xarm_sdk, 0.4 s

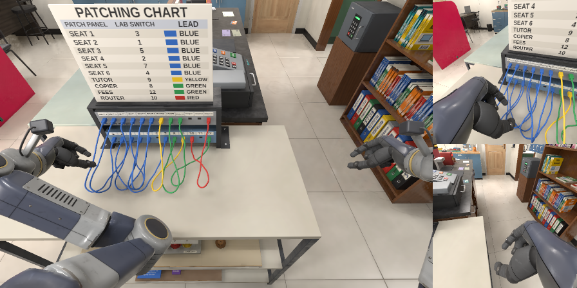R 458 -367 1061, 28 45 -85, 85 -53 0, 15, tips 15 26 124, 15 68 126, 6 43 74, -10 40 66, -21 39 60. L 462 342 1059, 34 -42 -84, -79 -62 -1, 15, tips 15 -26 125, 15 -68 126, 6 -44 74, -10 -40 66, -21 -39 60. Base. Head 0 47. Camera 113 -1 1493, 68 0 -73, 0 -100 0
right.set_servo_cartesian([458.0, -367.1, 1061.0, 180.0, -32.1, 58.1])
right.set_gripper_position(135)
right.move_thumb(15.3, 25.6, 124.3)
right.move_index(15.3, 68.2, 125.6)
right.move_middle(6.4, 43.4, 74.0)
right.move_ring(-9.7, 40.0, 65.9)
right.move_little(-21.4, 38.9, 59.6)
left.set_servo_cartesian([462.2, 341.9, 1059.5, -179.6, -32.8, -52.1])
left.set_gripper_position(135)
left.move_thumb(14.7, -25.7, 124.9)
left.move_index(15.2, -68.1, 125.7)
left.move_middle(6.4, -43.8, 74.1)
left.move_ring(-9.7, -40.1, 66.1)
left.move_little(-21.4, -39.1, 59.8)
base.move(0.0, 0.0, 0.0)
head.move(0.0, 47.0)

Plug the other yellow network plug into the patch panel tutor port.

right.set_servo_cartesian([457.9, -366.9, 1061.1, 180.0, -32.1, 58.1])
right.set_gripper_position(136)
right.move_thumb(15.1, 25.4, 124.3)
right.move_index(15.0, 67.8, 125.5)
right.move_middle(6.4, 43.5, 74.1)
right.move_ring(-9.7, 40.0, 65.8)
right.move_little(-21.0, 39.2, 58.9)
left.set_servo_cartesian([452.0, 366.1, 1059.2, -180.2, -32.5, -57.4])
left.set_gripper_position(136)
left.move_thumb(14.4, -25.8, 124.9)
left.move_index(15.1, -68.3, 125.7)
left.move_middle(6.3, -43.9, 73.6)
left.move_ring(-9.7, -40.3, 65.8)
left.move_little(-21.0, -39.2, 59.1)
base.move(-0.1, 0.0, 0.0)
head.move(-0.2, 46.9)
